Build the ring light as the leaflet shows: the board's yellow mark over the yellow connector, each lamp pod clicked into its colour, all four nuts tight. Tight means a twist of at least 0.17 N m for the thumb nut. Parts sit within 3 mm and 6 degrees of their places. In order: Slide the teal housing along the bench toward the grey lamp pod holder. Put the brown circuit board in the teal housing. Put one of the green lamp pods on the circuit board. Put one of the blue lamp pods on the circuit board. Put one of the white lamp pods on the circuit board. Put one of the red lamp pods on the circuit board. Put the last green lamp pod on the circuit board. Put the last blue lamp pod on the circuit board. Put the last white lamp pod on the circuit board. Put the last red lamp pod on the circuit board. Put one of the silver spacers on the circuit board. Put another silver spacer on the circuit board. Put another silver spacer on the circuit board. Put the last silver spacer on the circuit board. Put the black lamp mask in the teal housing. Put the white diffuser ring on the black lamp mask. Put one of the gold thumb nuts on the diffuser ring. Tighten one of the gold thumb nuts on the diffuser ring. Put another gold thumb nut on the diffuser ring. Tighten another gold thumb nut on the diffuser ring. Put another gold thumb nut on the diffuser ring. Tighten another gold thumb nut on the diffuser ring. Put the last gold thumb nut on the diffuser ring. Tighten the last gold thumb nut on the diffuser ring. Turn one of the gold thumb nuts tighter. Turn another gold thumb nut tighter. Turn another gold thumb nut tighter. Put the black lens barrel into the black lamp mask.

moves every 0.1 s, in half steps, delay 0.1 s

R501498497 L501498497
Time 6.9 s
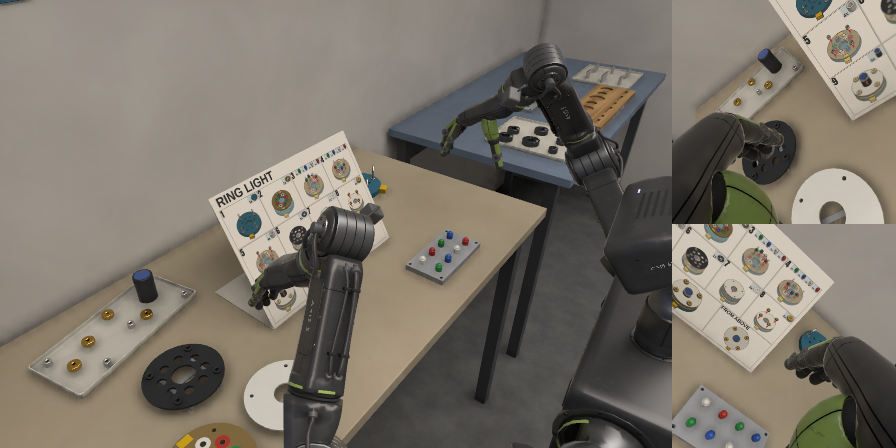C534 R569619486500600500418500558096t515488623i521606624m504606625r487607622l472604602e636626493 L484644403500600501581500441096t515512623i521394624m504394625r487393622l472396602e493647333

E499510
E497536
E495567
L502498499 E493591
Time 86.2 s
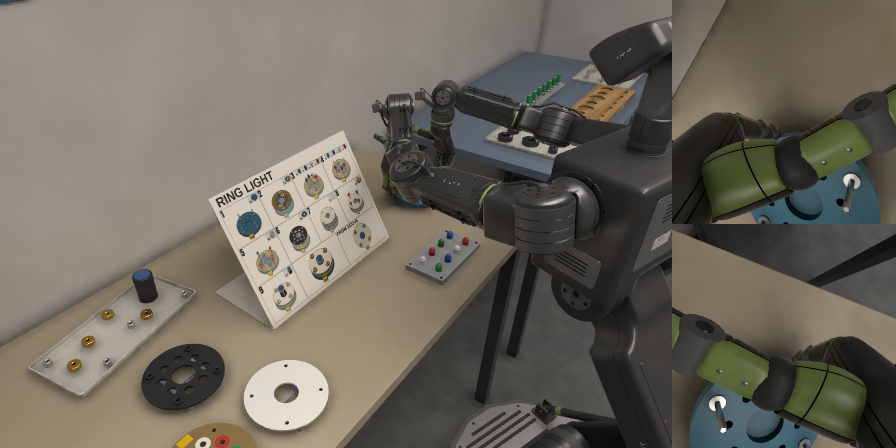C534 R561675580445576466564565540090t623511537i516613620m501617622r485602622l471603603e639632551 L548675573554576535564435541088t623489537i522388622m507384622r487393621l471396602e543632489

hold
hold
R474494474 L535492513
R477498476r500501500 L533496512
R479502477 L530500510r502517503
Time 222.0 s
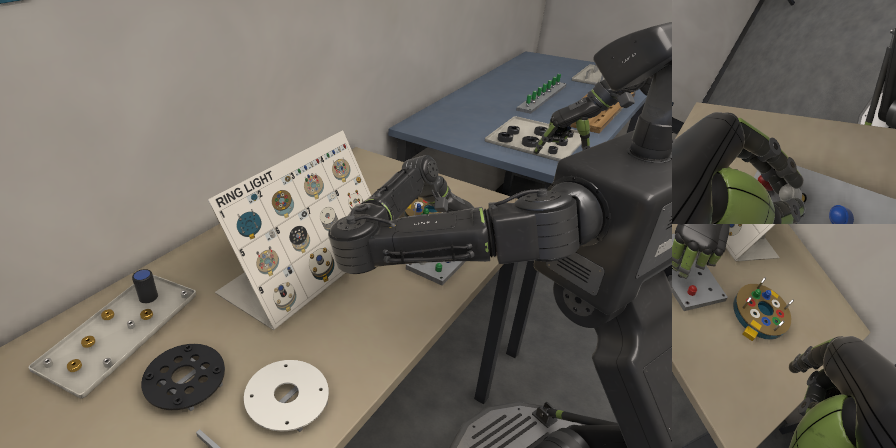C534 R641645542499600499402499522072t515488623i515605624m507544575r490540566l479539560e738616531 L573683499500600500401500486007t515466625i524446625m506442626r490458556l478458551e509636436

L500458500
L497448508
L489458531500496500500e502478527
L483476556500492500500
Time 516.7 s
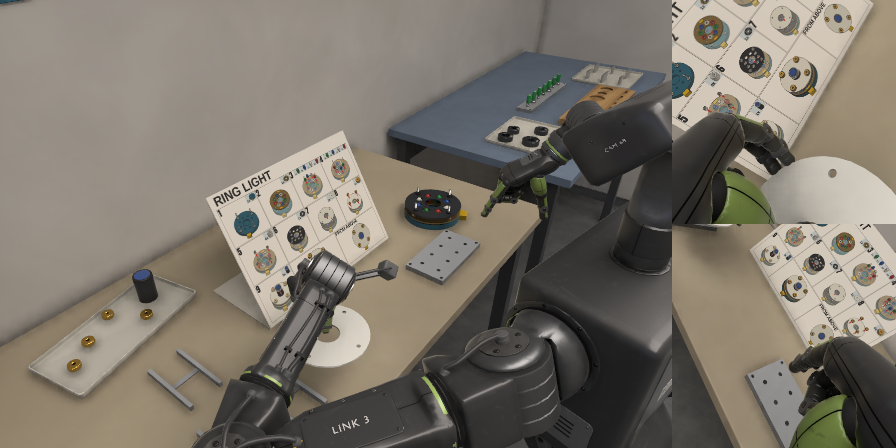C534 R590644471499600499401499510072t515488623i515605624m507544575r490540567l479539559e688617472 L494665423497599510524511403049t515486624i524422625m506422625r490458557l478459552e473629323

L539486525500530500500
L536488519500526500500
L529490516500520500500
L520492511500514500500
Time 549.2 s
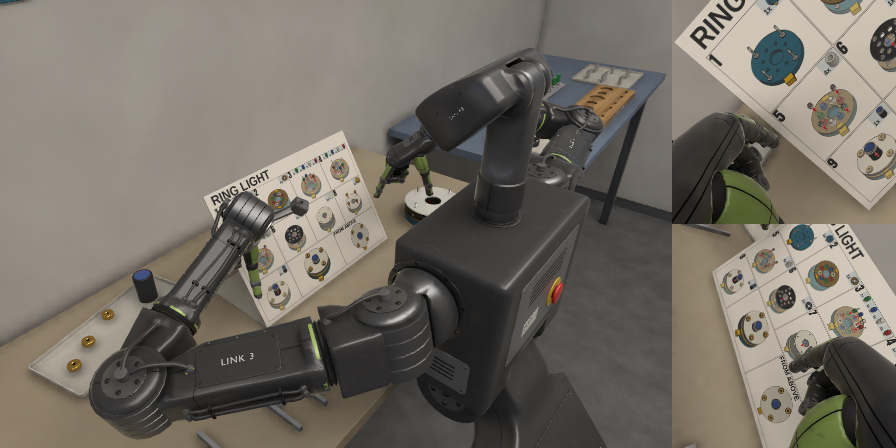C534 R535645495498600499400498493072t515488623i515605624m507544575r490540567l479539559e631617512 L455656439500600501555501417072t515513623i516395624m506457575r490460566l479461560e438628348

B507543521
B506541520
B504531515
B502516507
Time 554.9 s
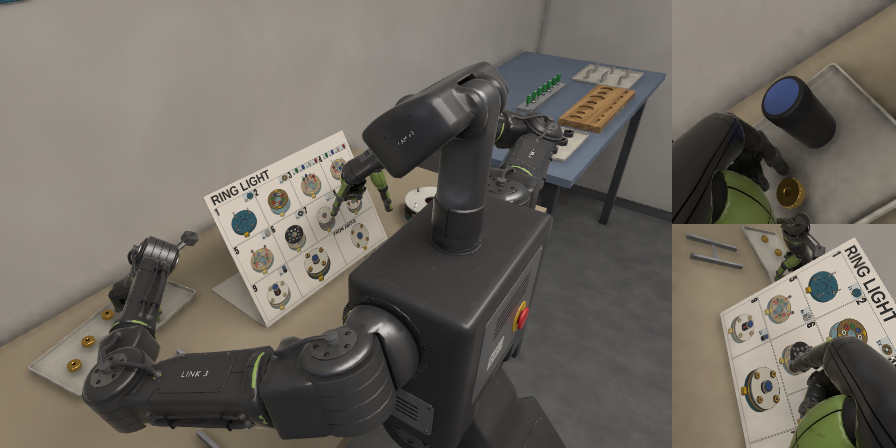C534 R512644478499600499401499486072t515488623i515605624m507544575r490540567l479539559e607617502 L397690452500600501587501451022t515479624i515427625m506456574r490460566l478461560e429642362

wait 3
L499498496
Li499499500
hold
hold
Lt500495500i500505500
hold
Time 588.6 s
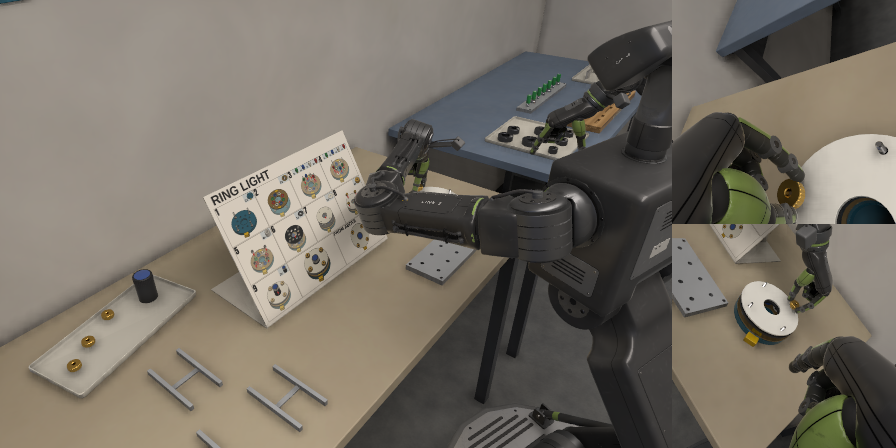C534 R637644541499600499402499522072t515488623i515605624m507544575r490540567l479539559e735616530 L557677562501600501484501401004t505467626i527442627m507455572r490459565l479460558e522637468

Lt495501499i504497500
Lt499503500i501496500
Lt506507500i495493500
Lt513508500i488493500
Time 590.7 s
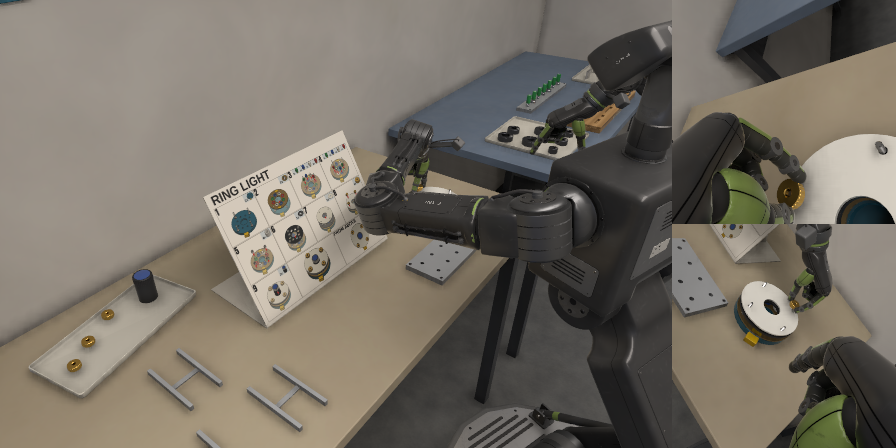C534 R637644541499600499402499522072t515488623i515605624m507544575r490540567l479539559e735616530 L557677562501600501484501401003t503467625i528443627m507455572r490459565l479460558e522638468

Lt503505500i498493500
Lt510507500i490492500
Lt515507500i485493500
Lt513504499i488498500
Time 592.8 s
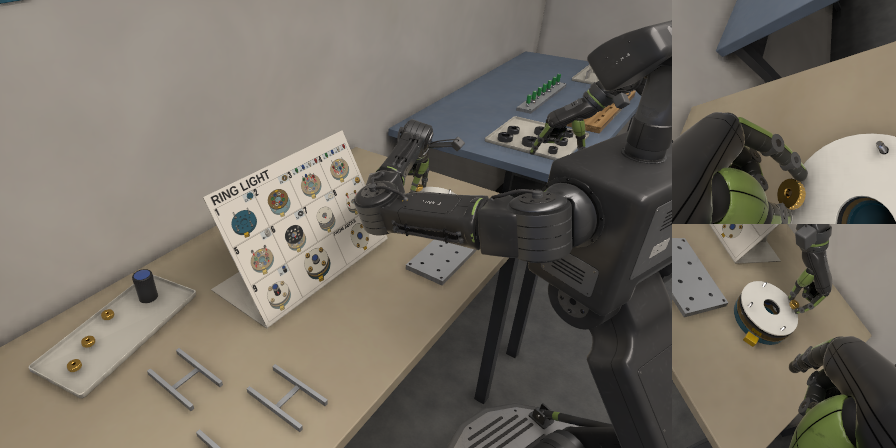C534 R637644541499600499402499522072t515488623i515605624m507544575r490540567l479539559e735616530 L557677562501600501484501401004t500467625i531441626m507455572r490459565l479460558e522638468

Lt514508500i487493500
Lt515506500i486495500
Lt510500500i491500500
Lt505494499i497506499
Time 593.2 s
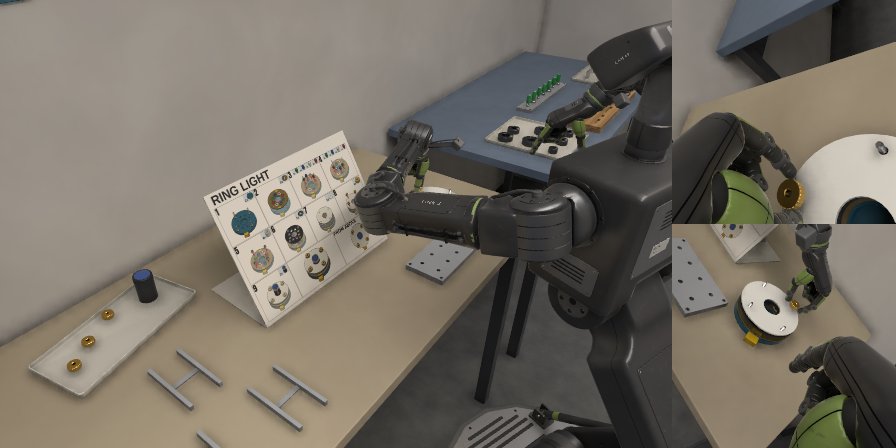C534 R637644541499600499402499522072t515488623i515605624m507544575r490540567l479539559e735616530 L557677562501600501484501401016t512475625i519433626m507455572r490459565l479460558e522638468

Lt502489498i501511498
Lt498490498i501511498
hold
Lt497491498i502509498
Lt497491498i504510497
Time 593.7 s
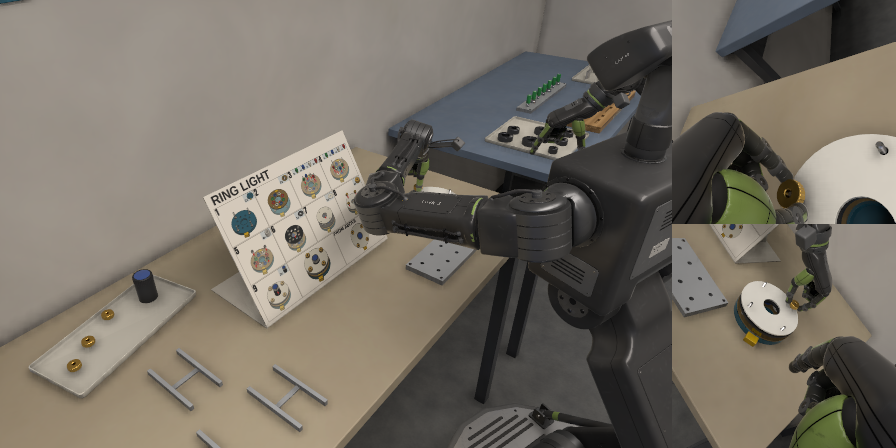C534 R637644541499600499402499522072t515488623i515605624m507544575r490540567l479539559e735616530 L557677562501600501484501401010t516471624i515436626m507455572r490459565l479460558e522638468

Lt495490498i505510497
Lt495489498i506511497
Lt496488499i505511498
Lt497487499i504512498
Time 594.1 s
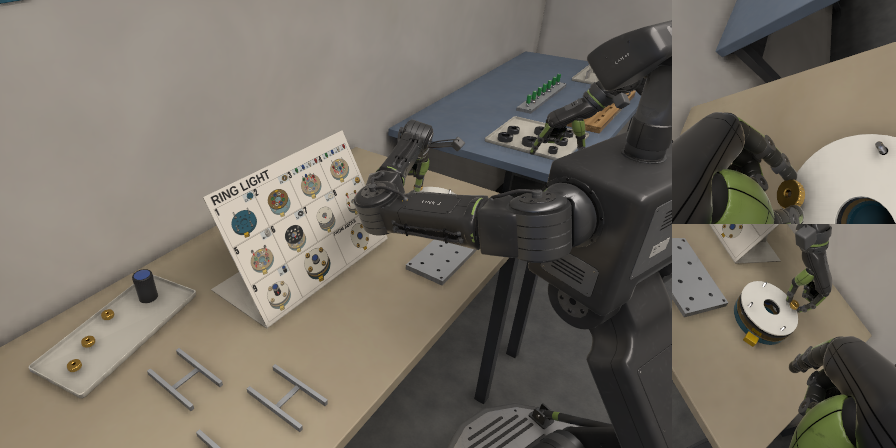C534 R637644541499600499402499522072t515488623i515605624m507544575r490540567l479539559e735616530 L557677562501600501484501401009t510471625i521438626m507455572r490459565l479460558e522638468

Lt498487499i501511498
Lt496496500i503502500
Lt496499499i503499500
Lt495501499i504497500
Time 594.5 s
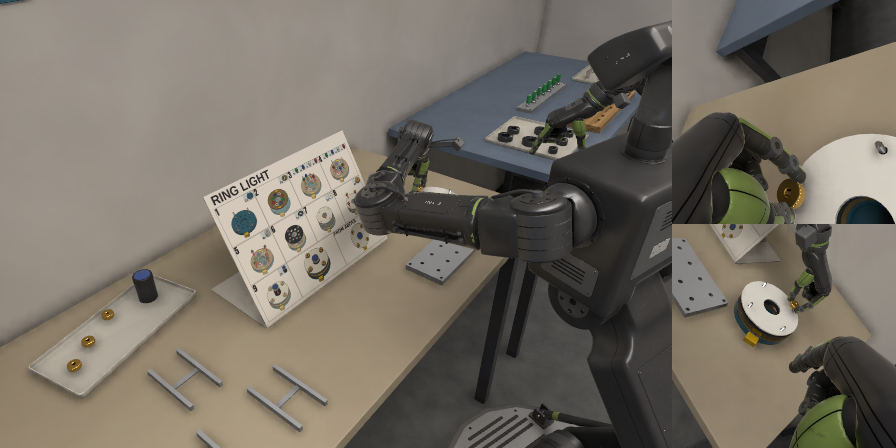C534 R637644541499600499402499522072t515488623i515605624m507544575r490540567l479539559e735616530 L557677562501600501484501401003t503467625i528443627m507455572r490459565l479460558e522638468

Lt498502499i502496500
Lt504506500i496493500
Lt512508500i489492500
Lt515507500i485494500
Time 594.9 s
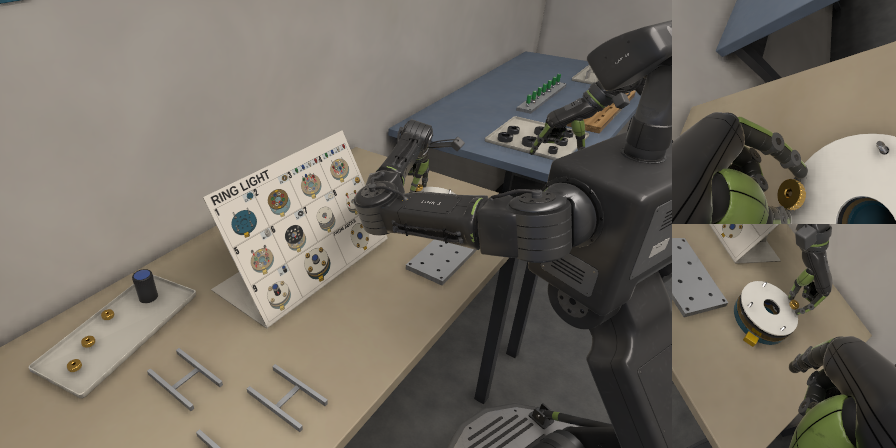C534 R637644541499600499402499522072t515488623i515605624m507544575r490540567l479539559e735616530 L557677562501600501484501401008t501469625i530438627m507455572r490459565l479460558e522638468

Lt512502500i489499500
Lt507496499i495504499
Lt503491499i500510499
Lt501489498i501511498
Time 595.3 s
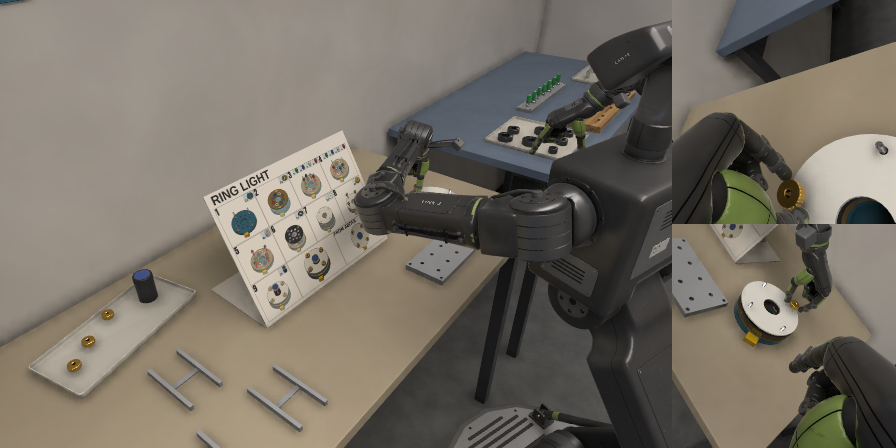C534 R637644541499600499402499522072t515488623i515605624m507544575r490540567l479539559e735616530 L557677562501600501484501401014t516474625i515434626m507455572r490459565l479460558e522638468

Lt498491498i501510498
Lt497491498i502510497
Lt496491498i503510497
Lt496490498i505510497
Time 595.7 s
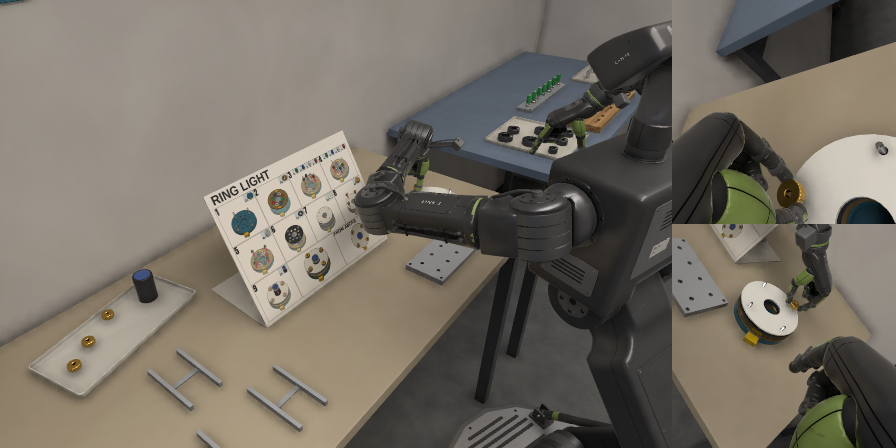C534 R637644541499600499402499522072t515488623i515605624m507544575r490540567l479539559e735616530 L557677562501600501484501401010t515471625i516437626m507455572r490459565l479460558e522638468

Lt495489498i505510497
Lt495488498i505511497
Lt496487499i504511498
Lt497487499i502512498
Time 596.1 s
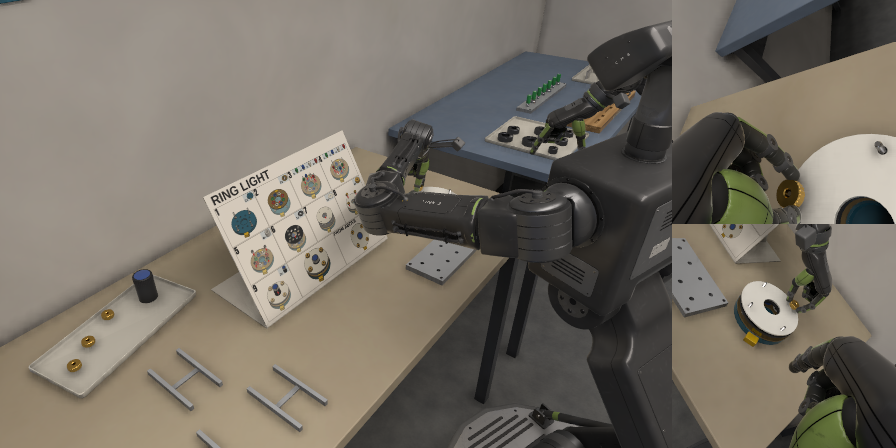C534 R637644541499600499402499522072t515488623i515605624m507544575r490540567l479539559e735616530 L558677562501600501484501401006t507469625i525440626m507455572r490459565l479460558e522638468

hold
Lt496498499i503501500
Lt495500499i504497500
Lt496502499i504496500
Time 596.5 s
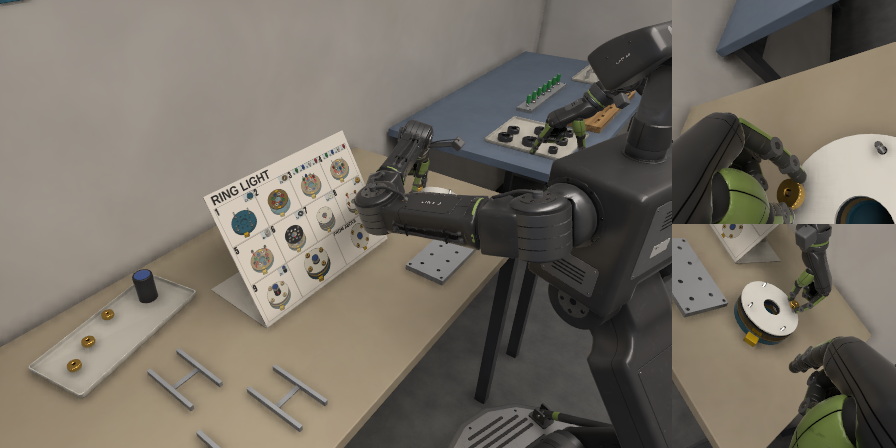C534 R637644541499600499402499522072t515488623i515605624m507544575r490540567l479539559e735616530 L557677562501600501484501401003t502467625i529443626m507455572r490459565l479460558e522638468

Lt501504500i499494500
Lt509508500i492492500
Lt515507500i486493500
Lt515505500i487496500
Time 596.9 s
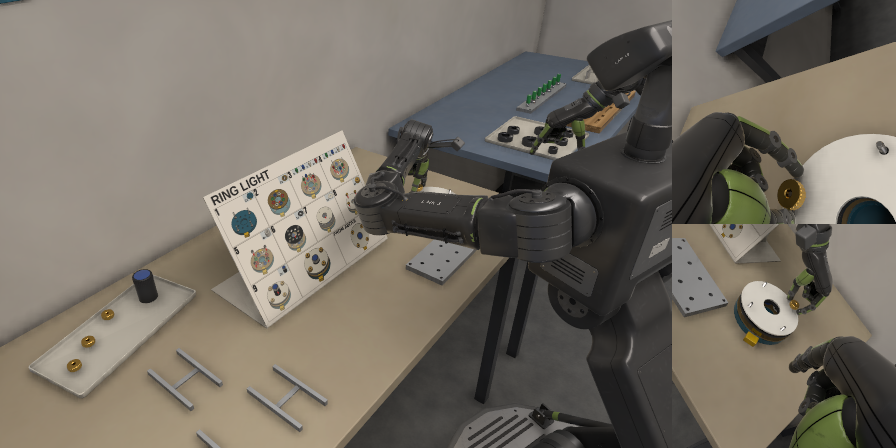C534 R637644541499600499402499522072t515488623i515605624m507544575r490540567l479539559e735616530 L557677562501600501484501401012t505472625i525435626m507455572r490459565l479460558e522638468

Lt509499500i492502500
Lt504493499i498508499
Lt501489498i501512498
Lt498490498i502511498
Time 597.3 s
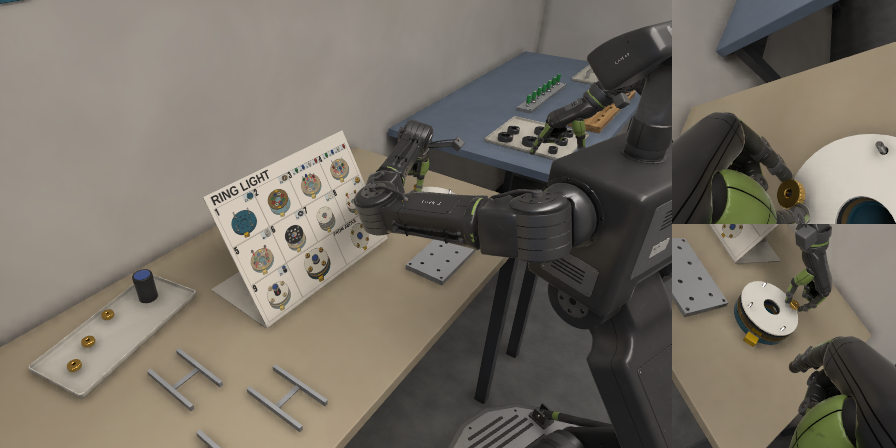C534 R637644541499600499402499522072t515488623i515605624m507544575r490540567l479539559e735616530 L557677562501600501484501401011t517472625i515436626m507455572r490459565l479460558e522638468

L499498497
Lt497491499
Lt497491498i502509497
Lt496491498i503510497
Li504510497
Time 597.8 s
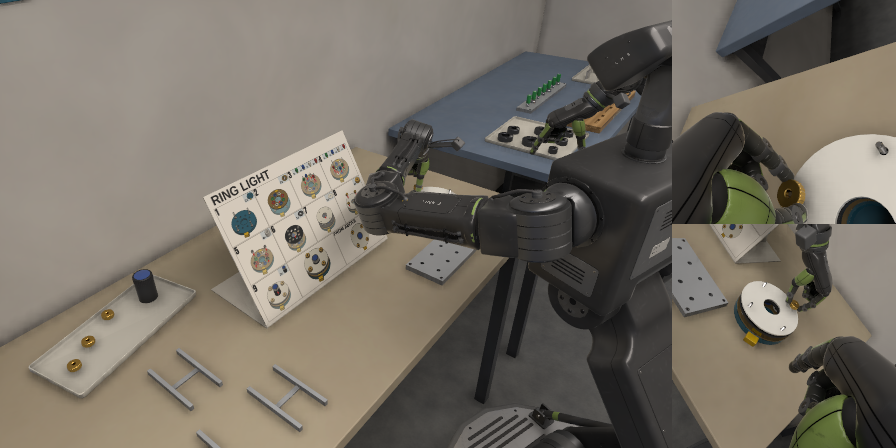C534 R637644541499600499402499522072t515488623i515605624m507544575r490540567l479539559e735616530 L557677562501600501484501401010t515471625i516437626m507455572r490459565l479460558e522638468

Lt497490498
Lt497489498i503510497
hold
Lt497499500i503501500
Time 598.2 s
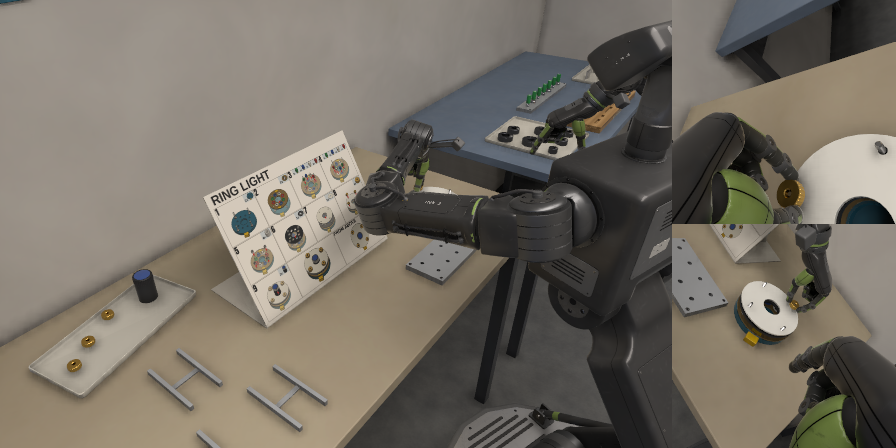C534 R637644541499600499402499522072t515488623i515605624m507544575r490540567l479539559e735616530 L557677562501600501484501401009t510470625i522438626m507455572r490459565l479460558e522638468

Lt497502500i503498500
Lt497503500i503496500
Lt499503500i500496500
Lt504504499i496496500
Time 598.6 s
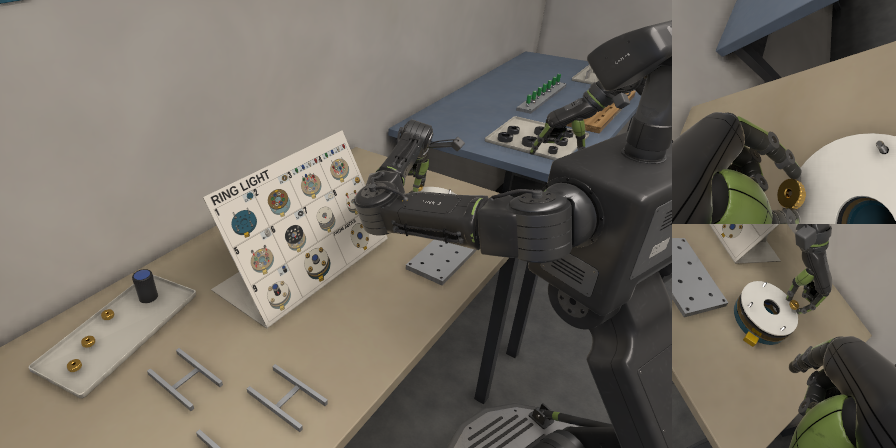C534 R637644541499600499402499522072t515488623i515605624m507544575r490540567l479539559e735616530 L557678562501600501484501401012t506472625i525436626m507455572r490459565l479460558e522638468

Lt508503500i491497500
Lt510502500i491498500
Lt506499500i494501500
Lt503494499i498506499
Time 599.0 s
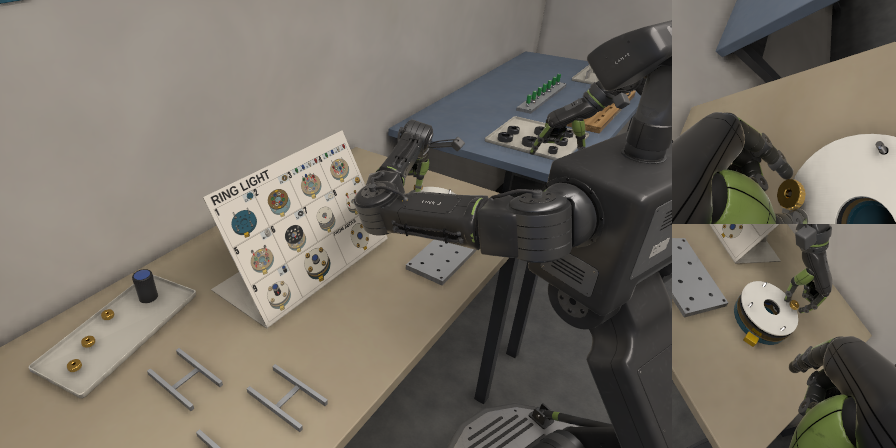C534 R637644541499600499402499522072t515488623i515605624m507544575r490540567l479539559e735616530 L557677562501600501484501401017t516475625i516432626m507455572r490459565l479460558e522638468

Lt501490498i501511498
Lt500489498i501511498
Lt498491499
hold
Li502509498
Lt498492498
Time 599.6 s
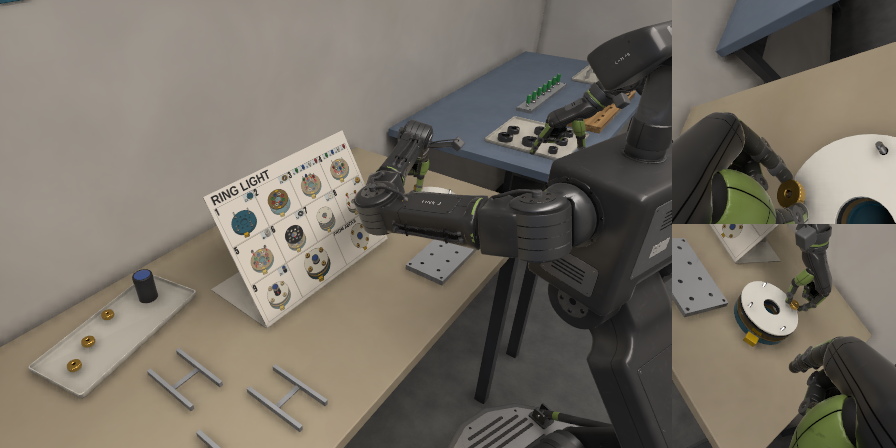C534 R637644541499600499402499522072t515488623i515605624m507544575r490540567l479539559e735616530 L557677562501600501484501401010t516471625i515436626m507455572r490459565l479460558e522638468

hold
Li502510498
Lt498491498
Li503510498
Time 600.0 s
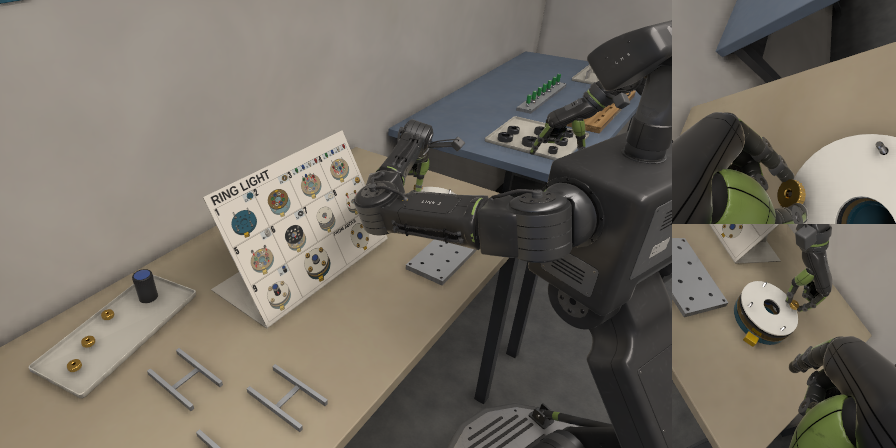C534 R637644541499600499402499522072t515488623i515605624m507544575r490540567l479539559e735616530 L557677562501600501484501401010t515471625i516437627m507455572r490459565l479460558e522638468

Lt498491498
Lt499501500i501498500
Lt499504500i500495500
hold
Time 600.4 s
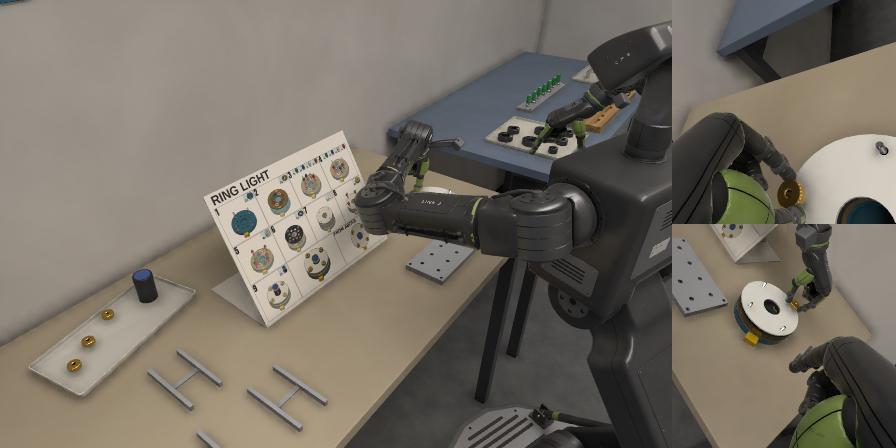C534 R637644541499600499402499522072t515488623i515605624m507544575r490540567l479539559e735616530 L557677562501600501484501401012t513472625i518436627m507455572r490459565l479460558e522638468

Lt501503500i499497500
Lt503502500i497499500
Lt504501500i496500500
Lt503499499i497501499
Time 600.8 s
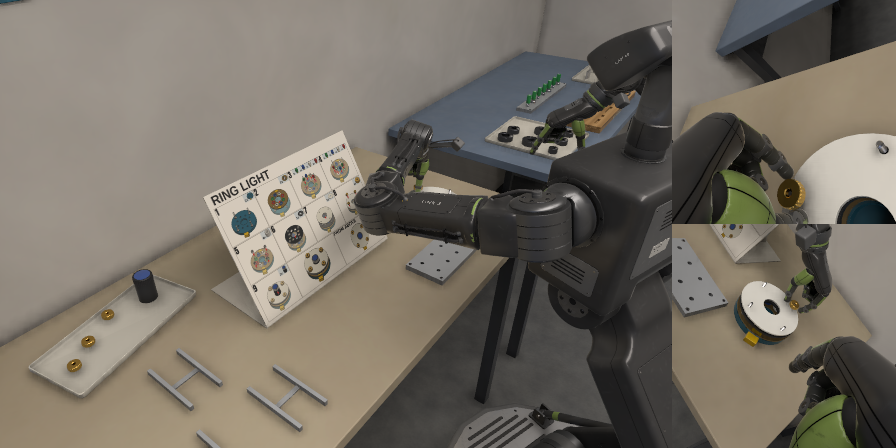C534 R637644541499600499402499522072t515488623i515605624m507544575r490540567l479539559e735616530 L557678562501600501484501401017t515476625i516432627m507455572r490459565l479460558e522638468

Lt502496499i500504499
Lt501491499i501509499
Lt500489499i501511499
Lt498491498i502511498
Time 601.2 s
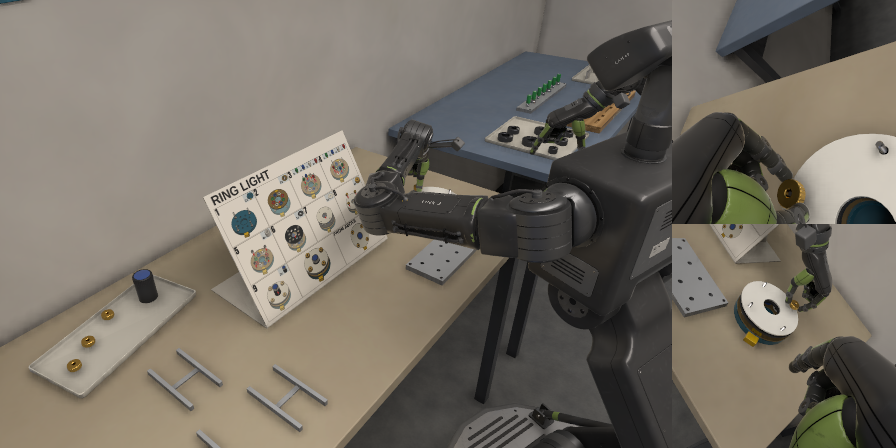C534 R637644541499600499402499522072t515488623i515605624m507544575r490540567l479539559e735616530 L557678562501600501484501401011t517471624i515436626m507455572r490459565l479460558e522638468

Li502510498
Lt498492498
hold
hold
Lt498492498
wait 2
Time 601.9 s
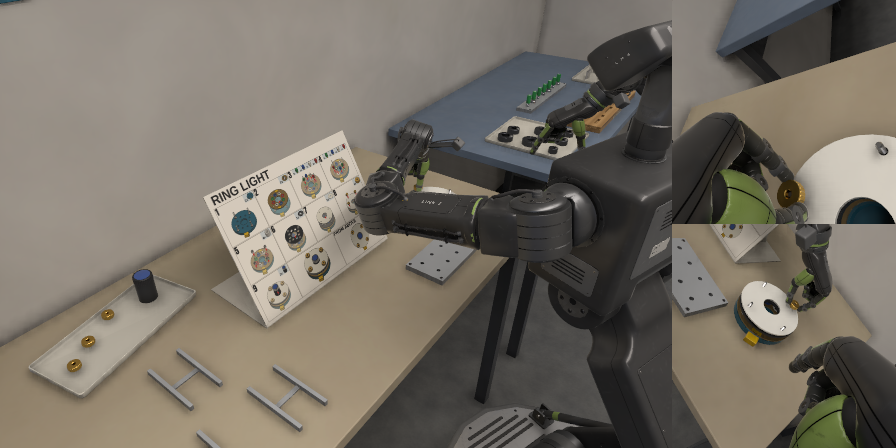C534 R637644541499600499402499522072t515488623i515605624m507544575r490540567l479539559e735616530 L557677562501600501484501401010t516471625i516437627m507455572r490459565l479460558e522638468

Li502509497
Lt499501500i501500499
Lt499504500i500496499
Lt499505500i500496500
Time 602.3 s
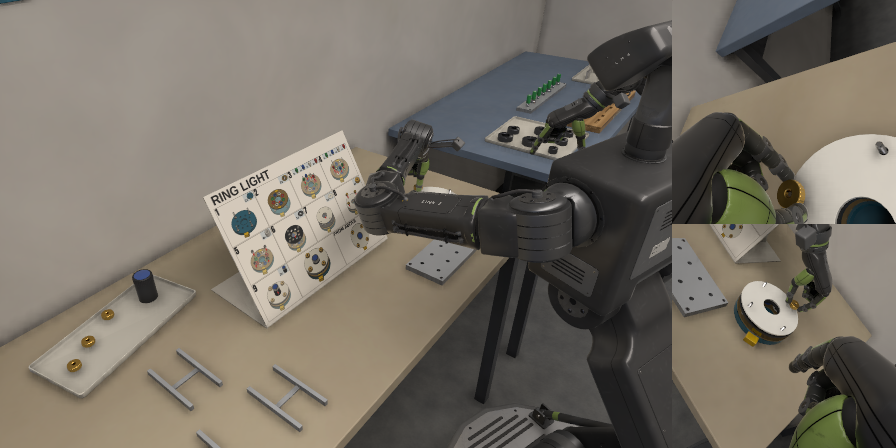C534 R637644541499600499402499522072t515488623i515605624m507544575r490540567l479539559e735616530 L557677562501600501484501401011t516472625i517435626m507455572r490459565l479460558e522638468

hold
Lt501502500i499499500
Lt502500500i498499500
hold
Lt501497500i499502500
Lt501493499i501507499
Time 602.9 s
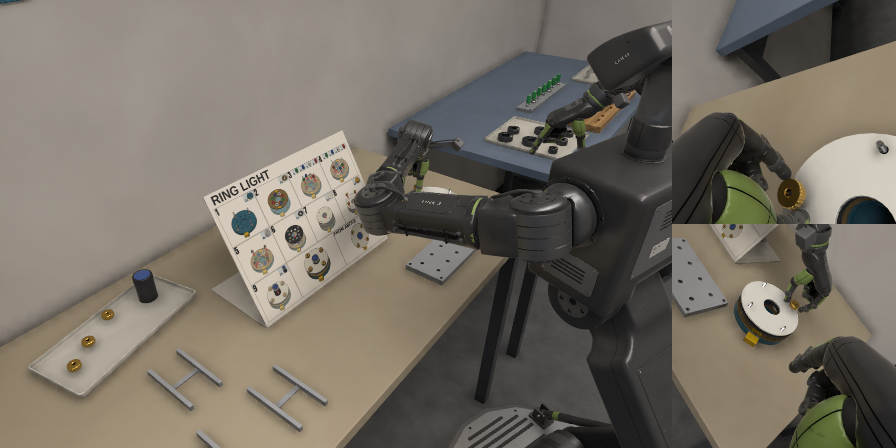C534 R637644541499600499402499522072t515488623i515605624m507544575r490540567l479539559e735616530 L557678562501600501484501401017t516476625i515432626m507455572r490459565l479460558e522638468

Lt500489499i501512499
Lt498490498i502511498
hold
hold
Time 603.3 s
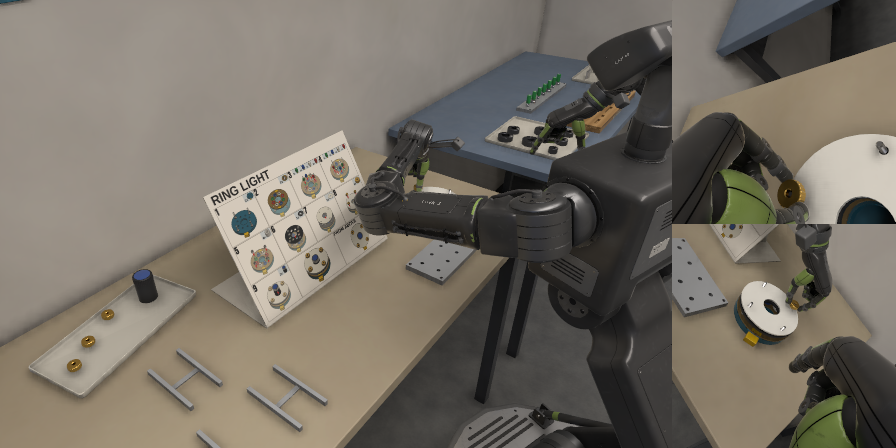C534 R637644541499600499402499522072t515488623i515605624m507544575r490540567l479539559e735616530 L557677562501600501484501401010t516471625i515436627m507455572r490459565l479460558e522638468

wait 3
Li501509498
hold
hold
Lt500492499
Lt500496499i500505498
Lt500502500i500499499
Lt500505500i500496500
hold
Lt499503500
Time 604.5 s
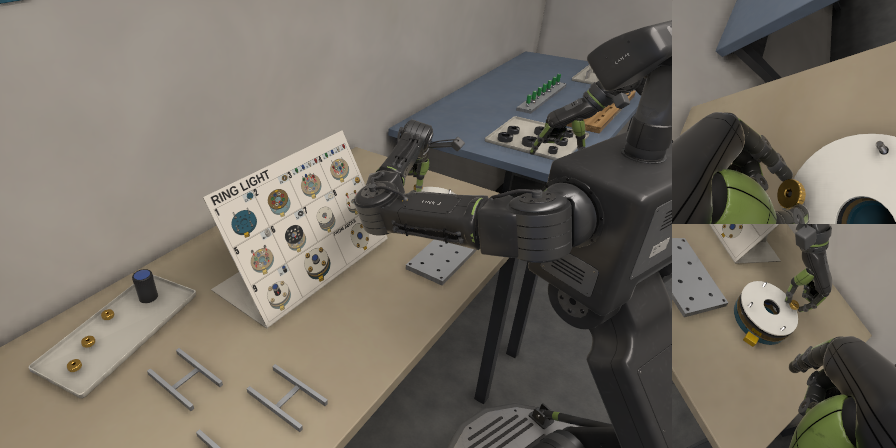C534 R637644541499600499402499522072t515488623i515605624m507544575r490540567l479539559e735616530 L557678562501600501484501401015t516474625i516434626m507455572r490459565l479460558e522638468

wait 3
Li500499499m500500501r500500501
Li499498499m499500502r500501501l500501501
Li499499499
Lm500501501
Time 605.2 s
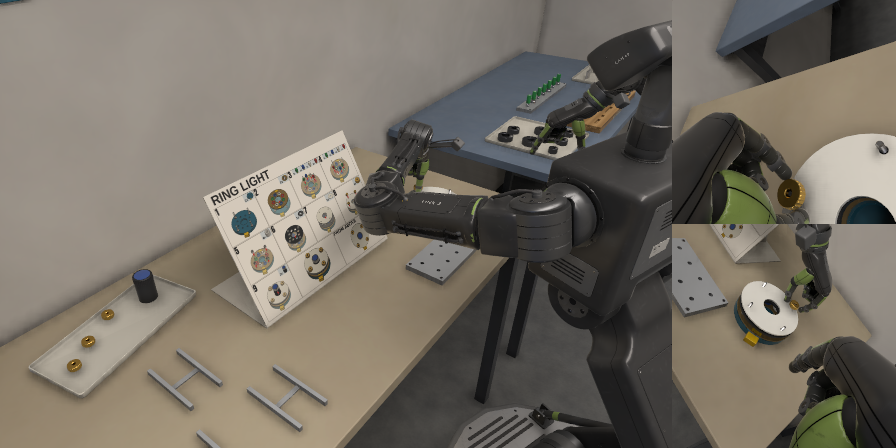C534 R637644541499600499402499522072t515488623i515605624m507544575r490540567l479539559e735616530 L557678562501600501484501401017t515476625i515431626m506455573r490460566l479460559e522638468

Lt500499500m500501501
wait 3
Lt499494500i500505500
hold
Lt499494500i500505500
Lt500498499i500502499
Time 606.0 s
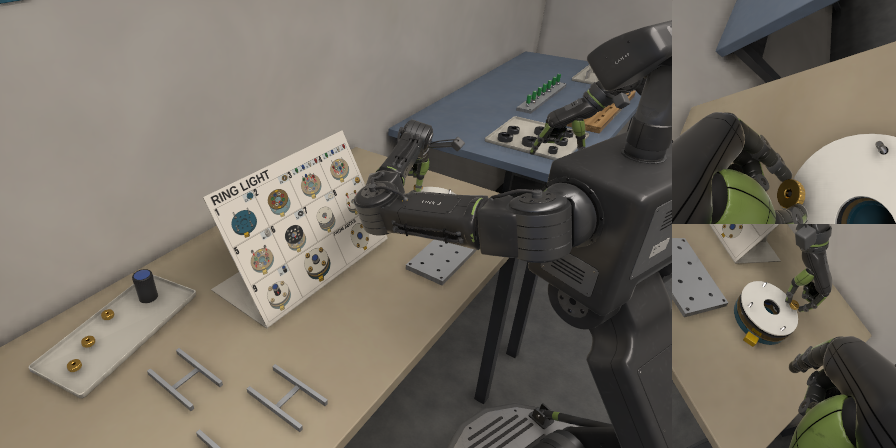C534 R637644541499600499402499522072t515488623i515605624m507544575r490540567l479539559e735616530 L557677562501600501484501401011t515471625i515435626m506456574r490460566l479461559e522638468

Lt501494498i501506498m500500499r500500499l500500499
Lt501492498i501508498m500500497r500500497l500500497
hold
Lt500492498m500500497r500500497l501500497
Lm500500497r500500497l501499498
Lm500500497l500499498
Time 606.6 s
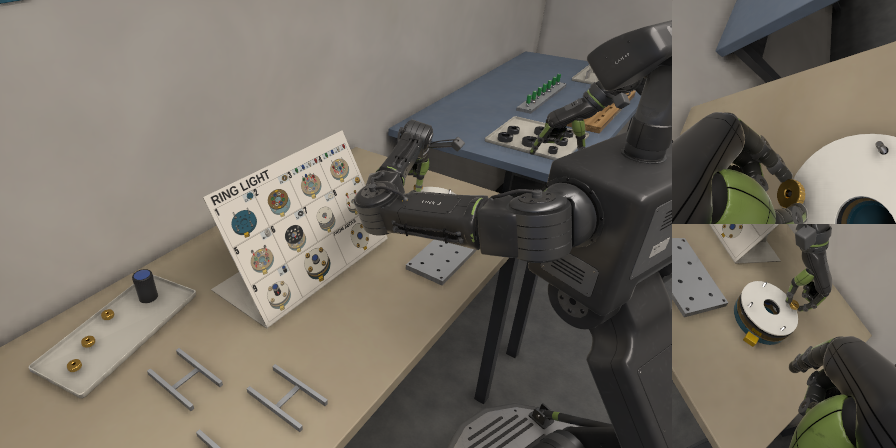C534 R637644541499600499402499522072t515488623i515605624m507544575r490540567l479539559e735616530 L557678562501600501484501401010t515471625i515436625m506456571r490460563l479461556e522638468

Lm500500497r500500497l500500498
Lm500500497r500499497l500500498
hold
Lm500500497l500499499
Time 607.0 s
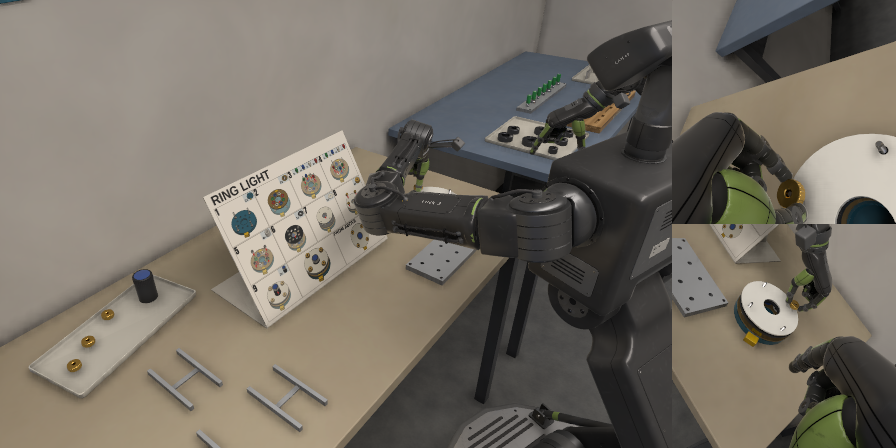C534 R637644541499600499402499522072t515488623i515605624m507544575r490540567l479539559e735616530 L557678562501600501484501401010t515471624i515436625m506456567r490460559l479460554e522638468

hold
Lr499499499l500499499
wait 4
Lt501496499i501504499m500500501r500500501l500500501
Lt500504500i500496500m500500502r500500502l500500502
Lt500505500i500495500m500500503r500501503l500501502
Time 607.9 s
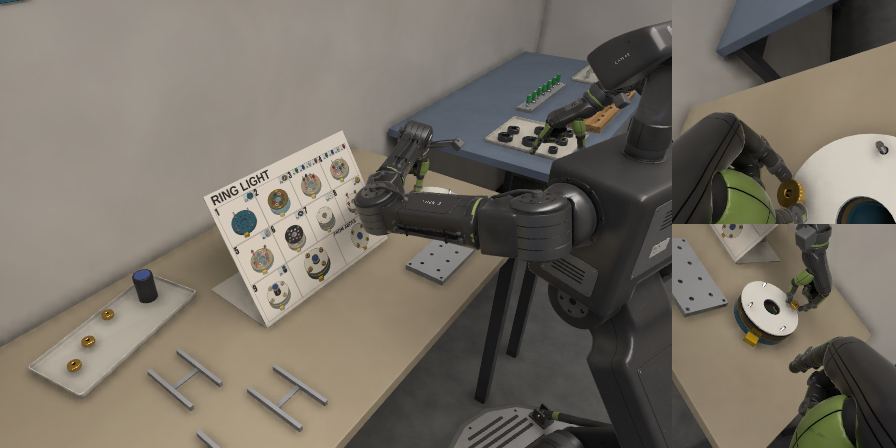C534 R637644541499600499402499522072t515488623i515605624m507544575r490540567l479539559e735616530 L557678562501600501484501401011t515471625i515435625m507456565r490458558l478459553e522638468

Lm500500503l501501502
Lm500500503r500500502
Lr500500502l501500501
Lt500499500i500501500m500500502l500500501
Lt500496500i500505500l500500501
Lt501491499i501509499r500500501l500500501
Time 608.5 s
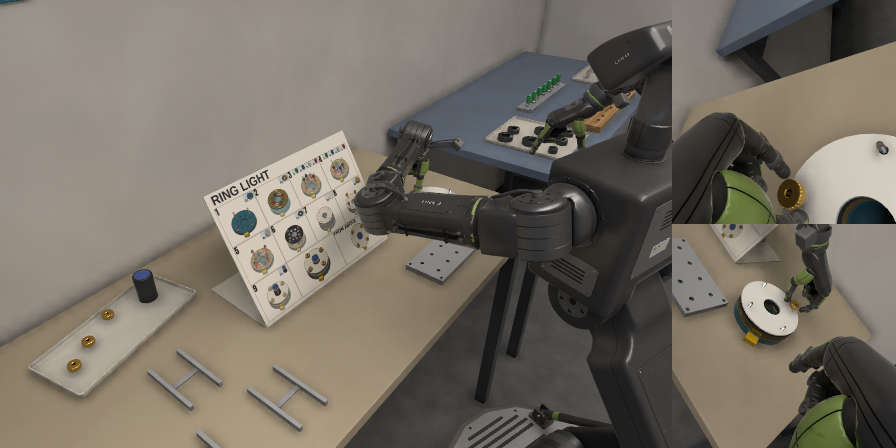C534 R637644541499600499402499522072t515488623i515605624m507544575r490540567l479539559e735616530 L557677562501600501484501401017t515475624i515431625m507456569r490459562l479460555e522638468

Lt501488498i501512498m500500501
Lt498490498i501510498r500500501
Li502509498
Lt497491498i503509498l500500501
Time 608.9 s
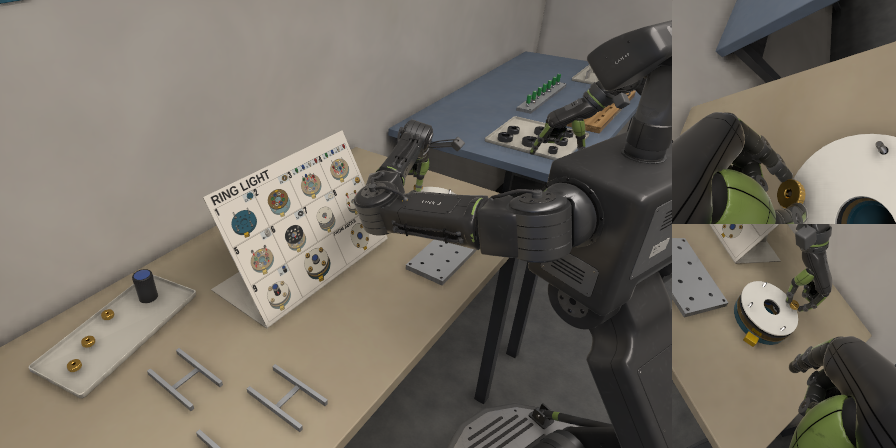C534 R637644541499600499402499522072t515488623i515605624m507544575r490540567l479539559e735616530 L557677562501600501484501401010t515471624i515436625m507456571r490459563l478460556e522638468

Lt496490498i504509497
Lt495489498i504510497m500500501
Lt496488498i505510497r500500501
Lt496487498i504511498
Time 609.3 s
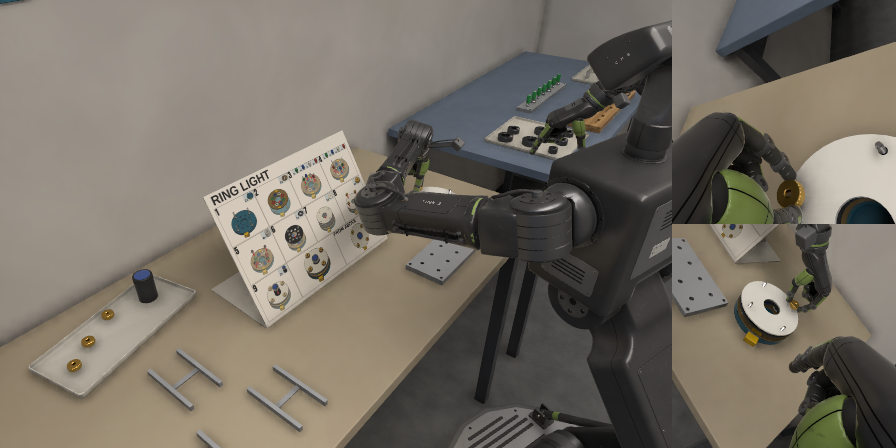C534 R637644541499600499402499522072t515488623i515605624m507544575r490540567l479539559e735616530 L557677562501600501484501401008t509470625i520437625m507456571r490459563l478460557e522638468

Lt498487499i503511498
Li501511498
Lt497497500i503501500
Lt496500500i504498500
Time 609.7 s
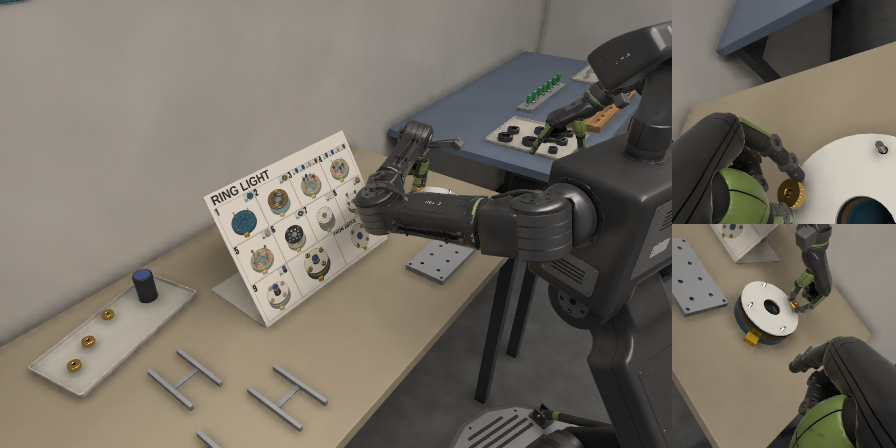C534 R637644541499600499402499522072t515488623i515605624m507544575r490540567l479539559e735616530 L557677562501600501484501401002t503466625i528442626m507456572r490459564l478460557e522638468

Lt496501500i504496500
Lt500504500i500495500
Lt507507500i494493500
Lt513508500i488493500
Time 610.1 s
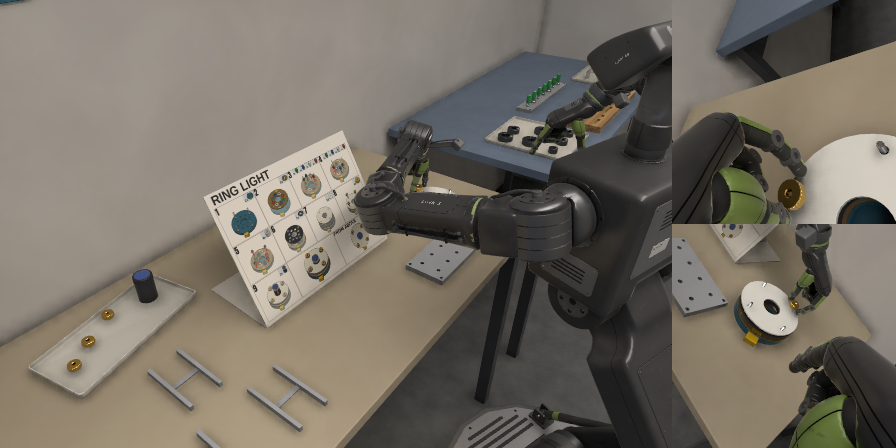C534 R637644541499600499402499522072t515488623i515605624m507544575r490540567l479539559e735616530 L557678562501600501484501401007t500468625i530438626m507456572r490459564l478460557e522638468

Lt514506499i487495500
Lt509501499i491500500
Lt504494499i496506499
Lt502489498i500511498
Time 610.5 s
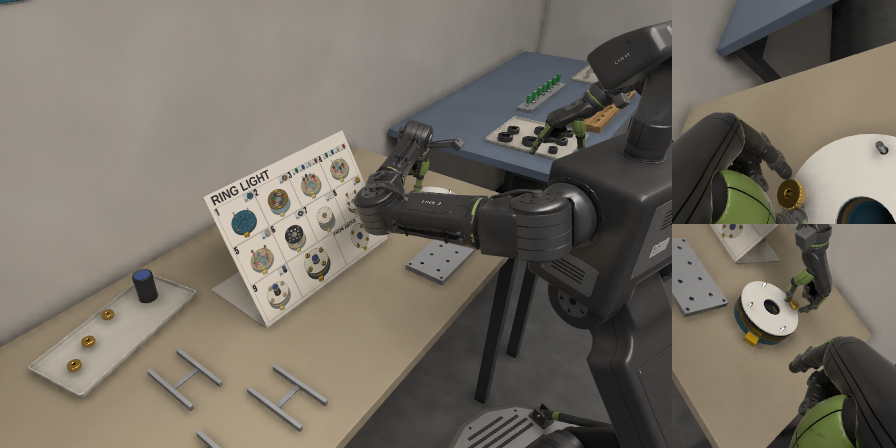C534 R637644541499600499402499522072t515488623i515605624m507544575r490540567l479539559e735616530 L557678562501600501484501401015t515474625i516432626m507456572r490459564l478460557e522638468

Lt499489498i501511498
L499498497t498491498
Lt497491498i502509498
Lt497490498i504509497
Lt496489498i505510497
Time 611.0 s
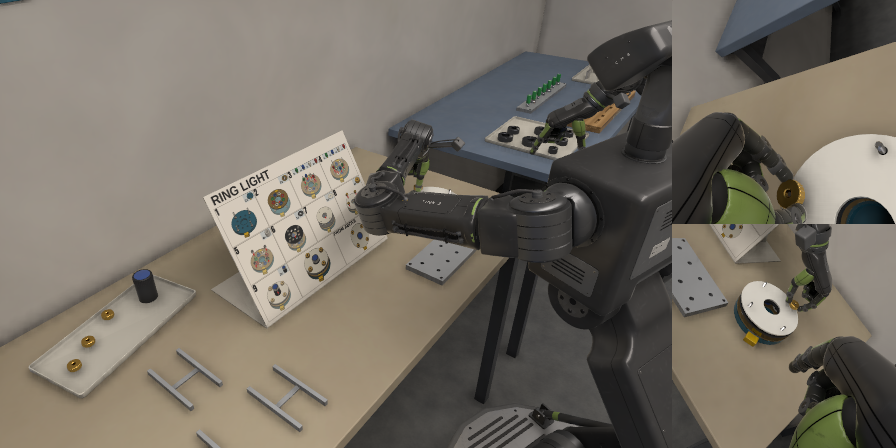C534 R637644541499600499402499522072t515488623i515605624m507544575r490540567l479539559e735616530 L558677562501600501484501401010t514471625i516436626m507456572r490459564l478460557e522638468

Lt496488498i505510497
Lt496488498i504510498
Lt497487499i502511498
Li501511498
